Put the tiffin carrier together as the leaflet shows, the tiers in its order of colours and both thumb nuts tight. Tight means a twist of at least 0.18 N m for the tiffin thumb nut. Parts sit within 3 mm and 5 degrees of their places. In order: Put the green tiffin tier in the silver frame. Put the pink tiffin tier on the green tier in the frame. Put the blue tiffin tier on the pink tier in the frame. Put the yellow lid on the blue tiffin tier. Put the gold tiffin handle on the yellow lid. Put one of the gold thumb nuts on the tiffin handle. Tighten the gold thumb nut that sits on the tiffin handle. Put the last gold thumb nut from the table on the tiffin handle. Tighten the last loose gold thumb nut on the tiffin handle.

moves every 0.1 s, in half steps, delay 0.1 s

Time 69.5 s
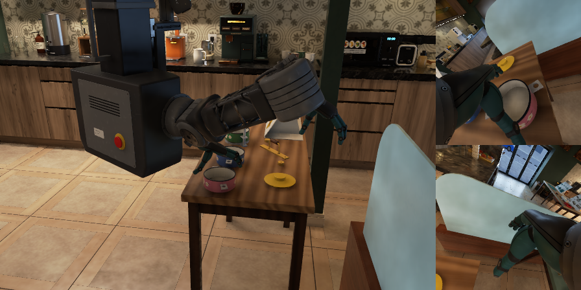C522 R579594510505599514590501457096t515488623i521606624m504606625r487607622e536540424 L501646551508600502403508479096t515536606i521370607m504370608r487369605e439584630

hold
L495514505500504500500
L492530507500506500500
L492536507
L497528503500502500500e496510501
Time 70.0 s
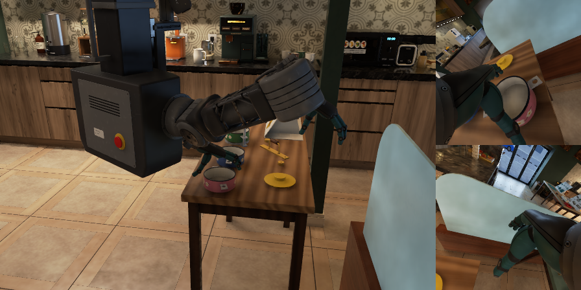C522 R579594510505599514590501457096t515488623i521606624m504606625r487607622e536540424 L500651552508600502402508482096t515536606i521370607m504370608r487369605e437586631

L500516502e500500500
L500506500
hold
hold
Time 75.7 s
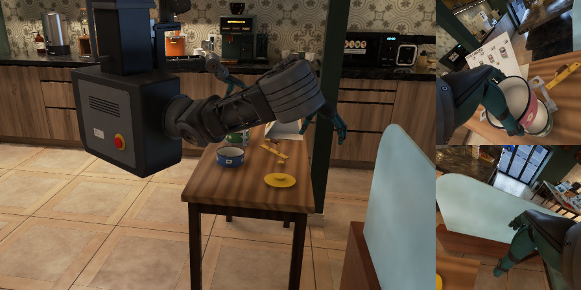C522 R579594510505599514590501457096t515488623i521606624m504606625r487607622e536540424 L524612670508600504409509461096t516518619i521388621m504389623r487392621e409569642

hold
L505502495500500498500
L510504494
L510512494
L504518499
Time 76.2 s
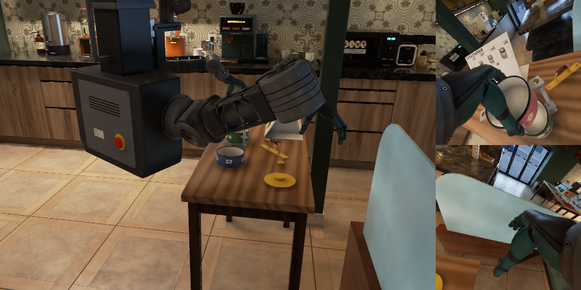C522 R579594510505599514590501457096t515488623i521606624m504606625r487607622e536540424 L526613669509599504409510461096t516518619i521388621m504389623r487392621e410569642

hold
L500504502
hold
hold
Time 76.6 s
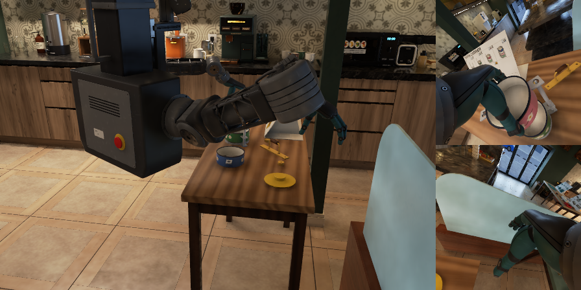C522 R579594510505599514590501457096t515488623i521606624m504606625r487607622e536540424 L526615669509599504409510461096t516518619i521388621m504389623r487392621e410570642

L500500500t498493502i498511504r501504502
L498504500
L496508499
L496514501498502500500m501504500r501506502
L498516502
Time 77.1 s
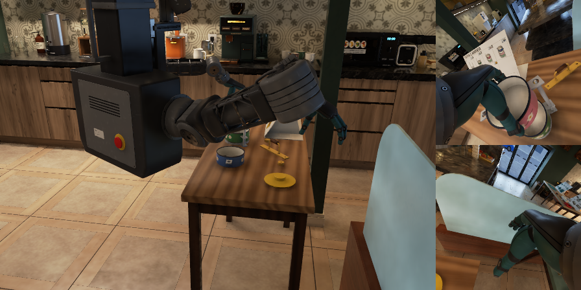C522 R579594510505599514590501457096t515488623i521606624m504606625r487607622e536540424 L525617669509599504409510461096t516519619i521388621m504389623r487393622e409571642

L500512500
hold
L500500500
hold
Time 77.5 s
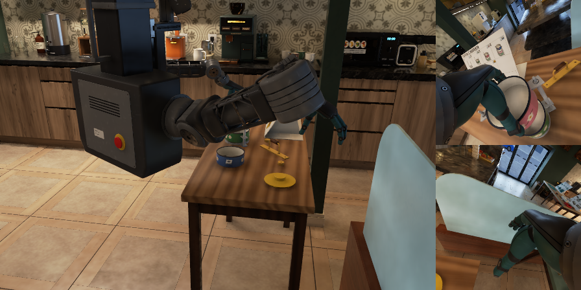C522 R579594510505599514590501457096t515488623i521606624m504606625r487607622e536540424 L525618669510599503408510461096t516519619i521388621m504389622r487393622e409572642

Lt497493502
hold
L502500500504500499500
L502506500e500494500
L502524500
L502542500
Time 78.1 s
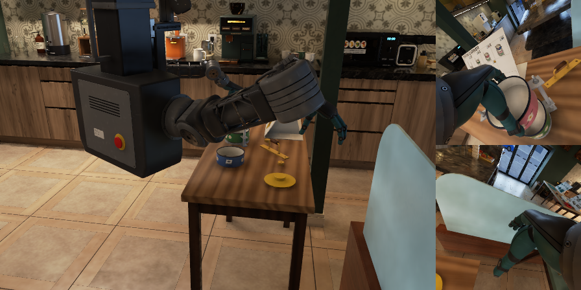C522 R579594510505599514590501457096t515488623i521606624m504606625r487607622e536540424 L525621669510599505408511462096t516519619i521388621m504389622r487393622e409572642

L502560498
L504562499
L502556502502500500500
L501544504
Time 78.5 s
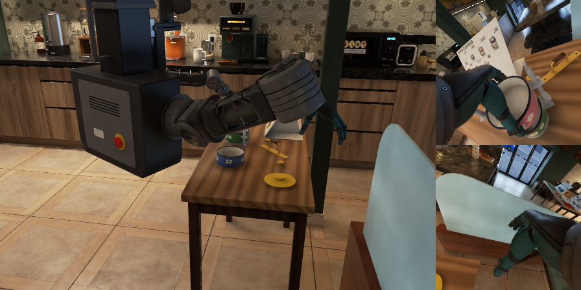C522 R579594510505599514590501457096t515488623i521606624m504606625r487607622e536540424 L526632669510599505408511462096t516519619i521388621m504389622r487393622e410577642

L500530502
L500520500e500502500
Re500498500 L502508500
hold
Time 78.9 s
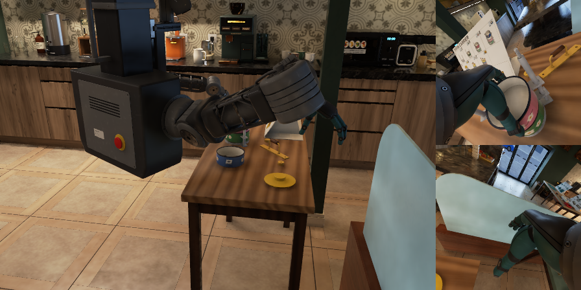C522 R579594510505599514590501457096t515488623i521606624m504606625r487607622e536541424 L526637669510599506408511462096t516519619i521388621m505389622r487393622e411578642

L502498500t497493501i499510503
hold
hold
hold
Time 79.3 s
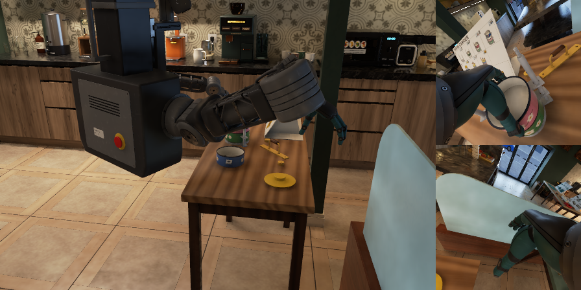C522 R579594510505599514590501457096t515488623i521606624m504606625r487607622e536540424 L526637669510599506408511461096t515519619i521389621m505390622r487394622e411578642

L500500500t499494502i500507502m500503500r501504501
Lt499498501i500502501m500501500r500501500
L498498500t500501499i500499499m500499499r500499499
Lt501503498i500497498m500497498r500497498
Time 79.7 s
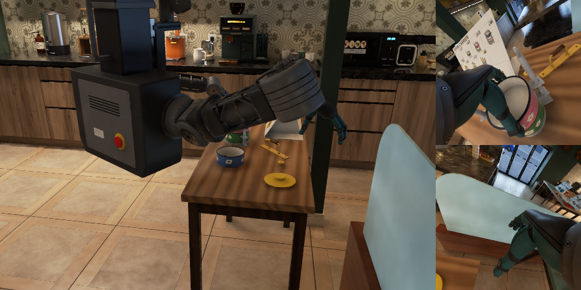C522 R579594510505599514590501457096t515488623i521606624m504606625r487607622e536540424 L525637669510599506408511462096t516520618i521387620m504388622r487392621e411578642

Lt500505497i500495497m500495497r500495497
Lt500513491i500485489m500484489r500477484
Lt497514488i500486489m500487490r501481486
Lt499511491i500488490m500488491r501487490
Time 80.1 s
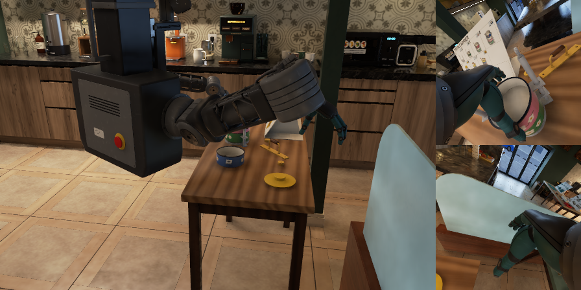C522 R579594510505599514590501457096t515488623i521606624m504606625r487607622e536540424 L525637669510599506408511462096t514533610i521374610m504375612r488373608e410578642

Lm500494495r500494495
hold
hold
hold
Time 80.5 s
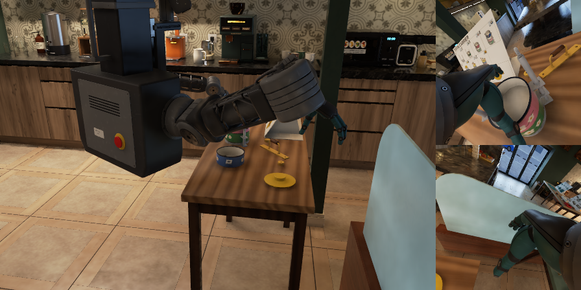C522 R579594510505599514590501457096t515488623i521606624m504606625r487607622e536540424 L525637669510599506408511462096t515536606i521370607m504370608r487369605e410578642

L500496500
L498476498
L497450495
L495424487503504497500
L491412474506508493500
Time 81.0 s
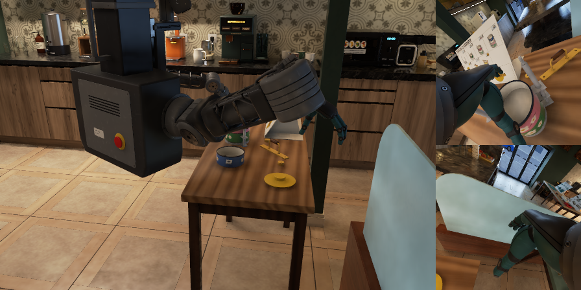C522 R579594510505599514590501457096t515488623i521606624m504606625r487607622e536540424 L525628668511599507408512462096t515536606i521370607m504370608r487369605e408575642

L483428445511512486500
L477456419515516479500
L472486402517518477500
L473502398519520478500
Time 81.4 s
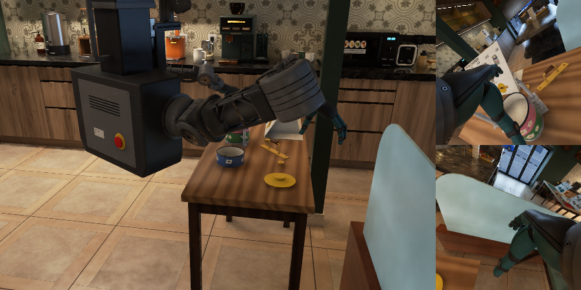C522 R579594510505599514590501457096t515488623i521606624m504606625r487607622e536540424 L520618652526595516408530476096t515536606i521370607m504370608r487369605e396573643

L475510396518522483500e455518500
Re500500500 L478516395513522488500e469516499
L479526397506522501500
L483538400499522512500
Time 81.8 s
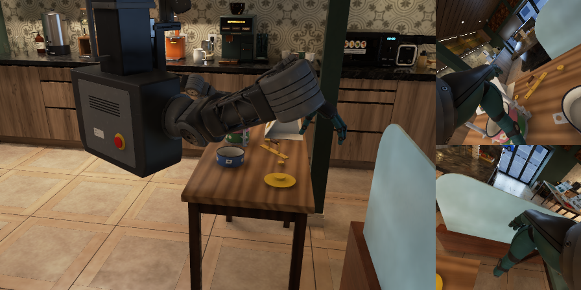C522 R579594510505599514590501457096t515488623i521606624m504606625r487607622e536540424 L516622631534592519407536493096t515536606i521370607m504370608r487369605e389577643

L487544407493522521500
L489548412488522526500
L492546416483520529500
L492548423483518529500e547488500
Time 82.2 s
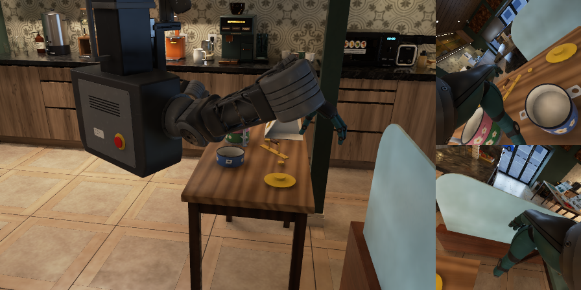C522 R579594510505599514590501457096t515488623i521606624m504606625r487607622e536540424 L513631613518598507402518504096t515536606i521370607m504370608r487369605e396576643

L492558441485516523500e541498499
L492568461488514518500
L494562482
L497542495
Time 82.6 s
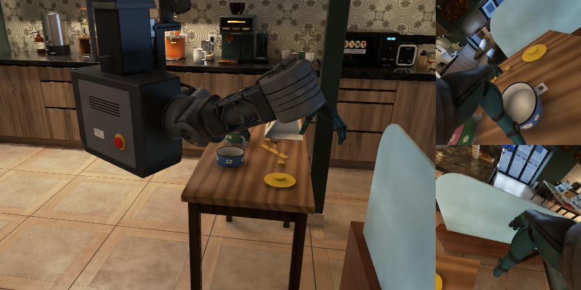C522 R579594510505599514590501457096t515488623i521606624m504606625r487607622e536540424 L512644605508600499401508511096t515536606i521370607m504370608r487369605e402578643

L498522502
L500508502
hold
hold
hold
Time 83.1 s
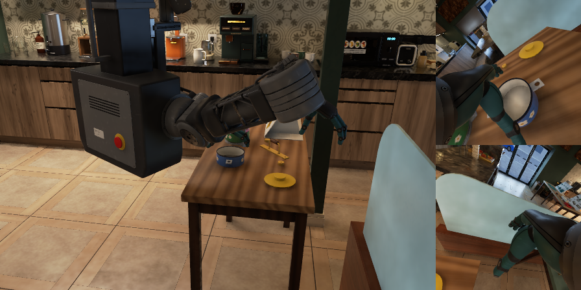C522 R579594510505599514590501457096t515488623i521606624m504606625r487607622e536540424 L512645606509600499401509511096t515536606i521370607m504370608r487369605e402579643

L500516498
L502532498500502502500
L500540498
L500532500
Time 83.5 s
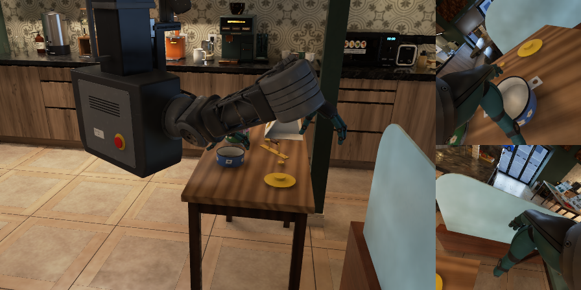C522 R579594510505599514590501457096t515488623i521606624m504606625r487607622e536540424 L512650605508600499401508512096t515536606i521370607m504370608r487369605e403582643

L498520500
L500508500
L500502500
hold
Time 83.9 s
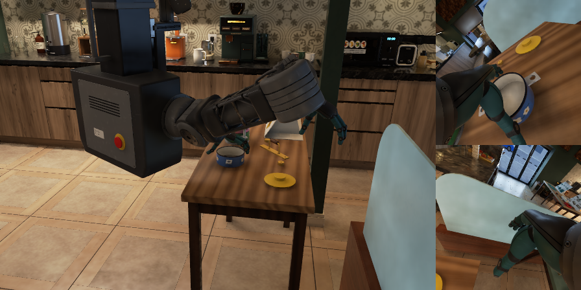C522 R579594510505599514590501457096t515488623i521606624m504606625r487607622e536540424 L512653605508600499401508512096t515536606i521370607m504370608r487369605e403583642

hold
Lt500492507i500513510m500512510r500513510
Lt500488509
Lt500489509i500513510m500512510r500513510
Lt500492506i500499499m500512508r500513508
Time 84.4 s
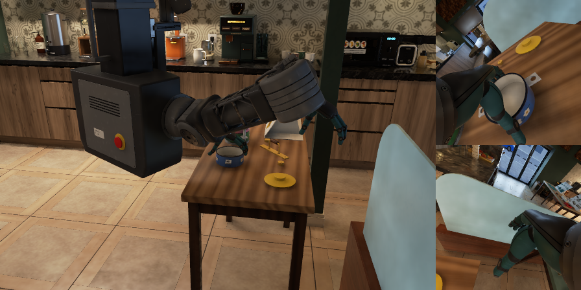C522 R579594510505599514590501457096t515488623i521606624m504606625r487607622e536540424 L512653605508600499401508512096t515528614i521380615m504381617r487381614e403583643

Lt500501500i500501500m500502501r500505503
Lt500502497i499505502m500501498
Lt499497500i499508504m500501498
Lt500491503i500509504m500503500r500502500
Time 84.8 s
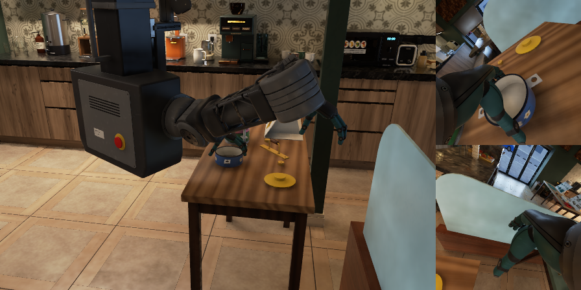C522 R579594510505599514590501457096t515488623i521606624m504606625r487607622e536540424 L512653605508600499401508512096t515528613i521383617m504383618r487386618e403583642

hold
L498500500t500491504i500509504m500506503
L498500498t500493504i500510505m500506503r500499500
L498502498
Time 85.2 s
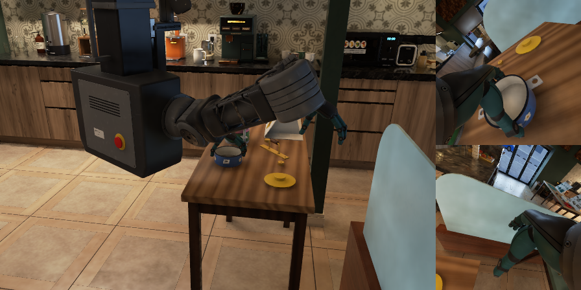C522 R579594510505599514590501457096t515488623i521606624m504606625r487607622e536540424 L512653605508600499401508512096t515519618i521388620m504388621r487387618e403583643

Lt501493503i499510505m500505503
Lt501491503i499511504m500505503r500501500
L497496497t501491503m500506503
L498480498i499513505
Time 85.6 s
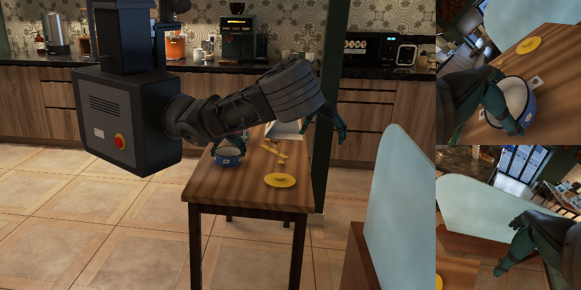C522 R579594510505599514590501457096t515488623i521606624m504606625r487607622e536540424 L511652605508600499401508512096t516518619i521388620m504389623r487388618e403583643

L498468498r500499500
L502462500t499491502e495474503
L500470502
L500484500
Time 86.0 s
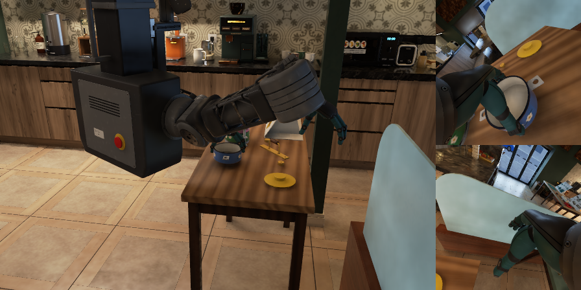C522 R579594510505599514590501457096t515488623i521606624m504606625r487607622e536540424 L511646605508600499401508512096t517518619i521387621m504389623r487387618e402579643

L500494500
Lt497492502i500513504m500506501r500501501
hold
hold
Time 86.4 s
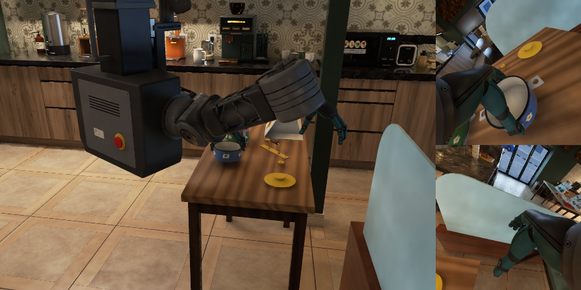C522 R579594510505599514590501457096t515488623i521606624m504606625r487607622e536540424 L511646605508600499401508512096t515518619i521388621m504389623r487388619e402579643

Lr500502501
L502488509
L503472523500496500500
L504448540500492500500t499493502r500502501
L505430554500488500500
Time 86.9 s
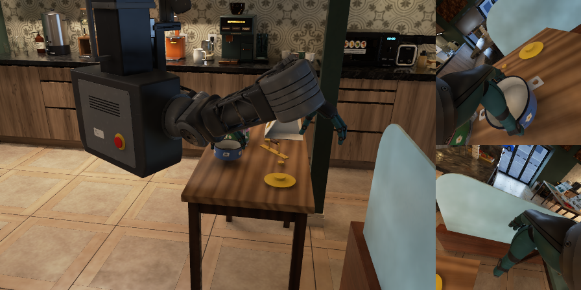C522 R579594510505599514590501457096t515488623i521606624m504606625r487607622e536540424 L512642608508600499401508510096t515518619i521388621m504389623r487389619e401577643

L507416563500484500500
L506412567500482500500e480456500
L504410566500480500500i499513504r500502501
L504408564500480500500
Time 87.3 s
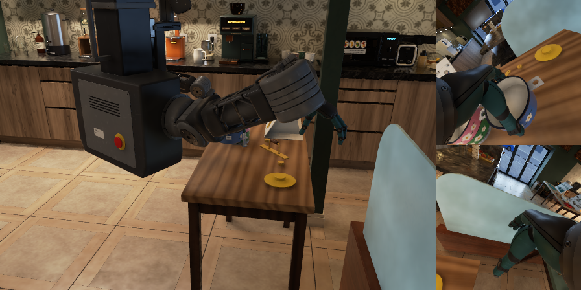C522 R579594510505599514590501457096t515488623i521606624m504606625r487607622e536540424 L513626620508600500400508499096t516518620i521388621m504389623r487390620e397569643

L508408565500480500500
L512410568500480500500
L514418577500478500500i499512504m501507501r501503501e507466495
L516430587502478498500e515470495
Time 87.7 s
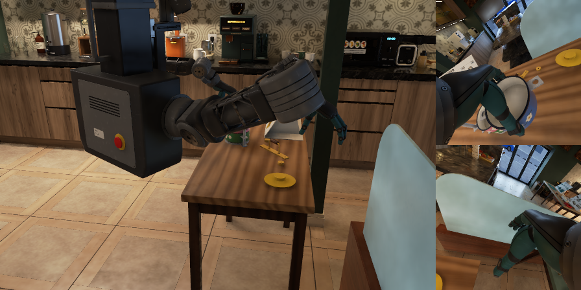C522 R579594510505599514590501457096t515488623i521606624m504606625r487607622e536540424 L515606636508600501402508483096t516518620i521388621m504389623r487391620e397563642

L523446593502480498500e519480496
L529464594500480500500t498494501r500503501e536488496
L534482597500480500500
L537506602502482500500
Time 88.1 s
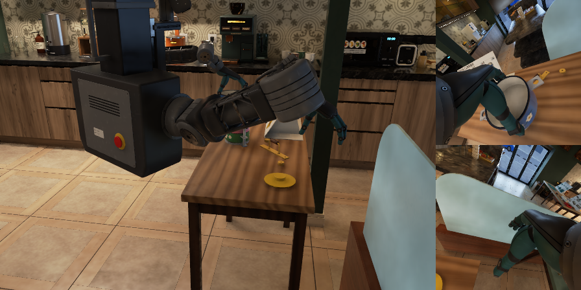C522 R579594510505599514590501457096t515488623i521606624m504606625r487607622e536540424 L520598655508600502405508469096t516518619i521388621m505389623r487392621e404560641

L532532589502484498500
L521558562502486498500t497494502i499511504m500505501r500504501
L512566531
L504556511500496500500e504516501
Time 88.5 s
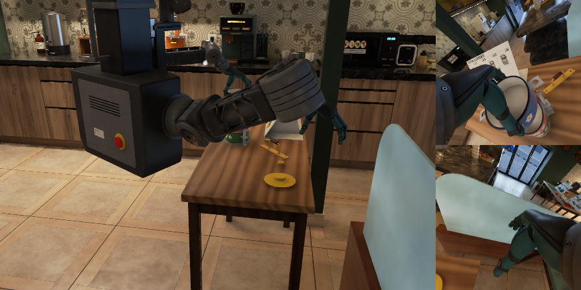C522 R579594510505599514590501457096t515488623i521606624m504606625r487607622e536540424 L525605668508600503408508461096t516519619i521389621m504390623r487392621e410565641

L502532500
L500512500
hold
hold
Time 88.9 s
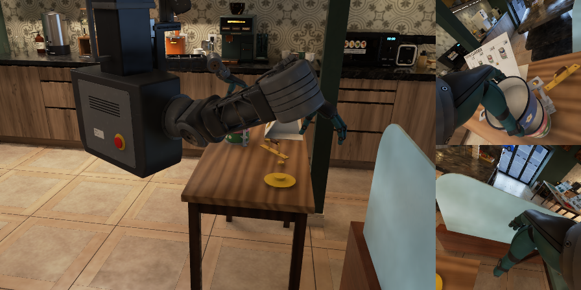C522 R579594510505599514590501457096t515488623i521606624m504606625r487607622e536540424 L525611669508600503409508460096t515519619i521388621m504390623r487393621e411566641

hold
L500508498502500498500
L500518498t498493502i499510503m501505501r501504502
L500524500500498498500
L500520500
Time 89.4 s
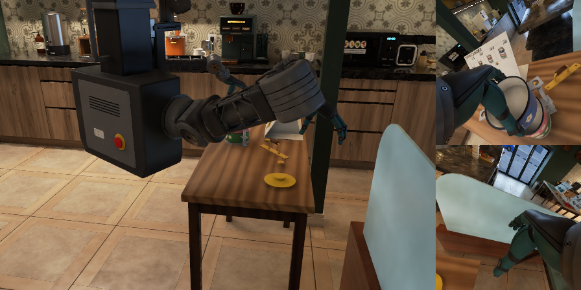C522 R579594510505599514590501457096t515488623i521606624m504606625r487607622e536540424 L525614669509600504409509459096t515519619i521388621m504389623r487392621e410567641

L500520502r501507502
L498518502
L500512502
L500502500
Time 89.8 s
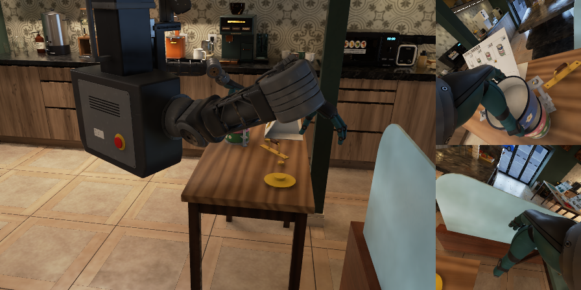C522 R579594510505599514590501457096t515488623i521606624m504606625r487607622e536540424 L525618669509600504409510459096t515519619i521389621m505389623r487393622e410569642

hold
hold
hold
L502500500503500503500
L502506498505502503500
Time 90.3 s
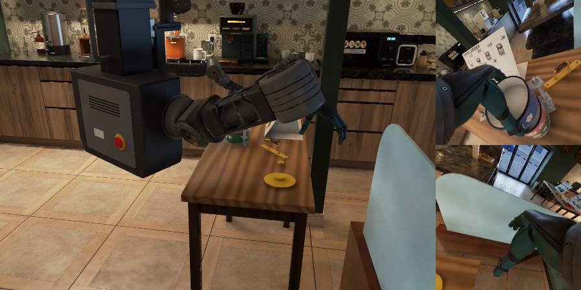C522 R579594510505599514590501457096t515488623i521606624m504606625r487607622e536540424 L525618669509600504409510459096t516519619i521389621m505389623r487393622e410569642

L502518498
L500528500502500502500
L500530502
L502526500
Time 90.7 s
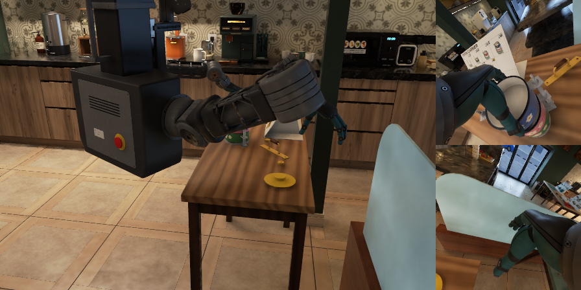C522 R579594510505599514590501457096t515488623i521606624m504606625r487607622e536540424 L525623669507600506409509460096t516519619i521389621m505389623r487393622e411570642

L502522500
L500516498e500502500
L500508500e498498500
Le498498500
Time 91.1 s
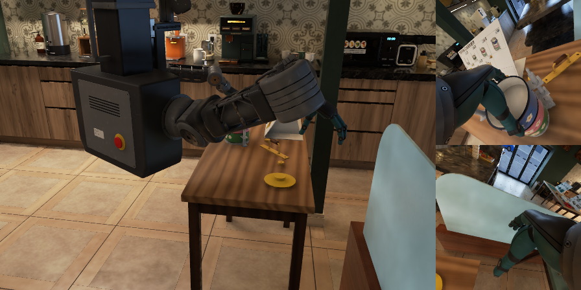C522 R579594510505599514590501457096t515488623i521606624m504606625r487607622e536539424 L526626669507600506409509460096t516519619i521389621m505389623r487393622e411571642

hold
hold
hold
L500500500t499496501i499504501m500503500r500503501
Lt501500500i500500501m500500501r500500501
